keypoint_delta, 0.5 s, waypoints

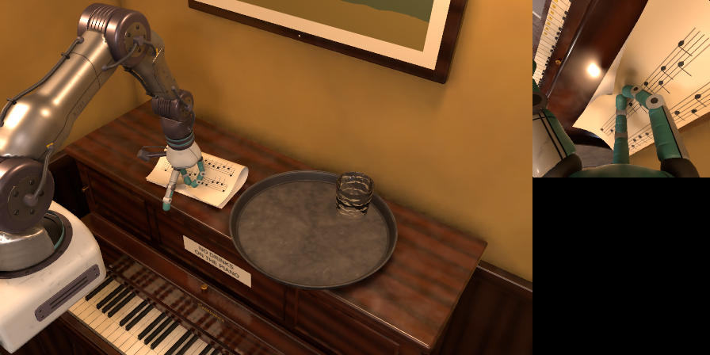R -171 758 923, 5 99 11, 43 -12 90, 60, tips 0 -93 106, 7 4 123, -7 4 123. Camera 1892, 0 63 78, 100 -1 0

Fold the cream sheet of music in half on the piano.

R500500500498501495502500505t500499499i500500501m492505500
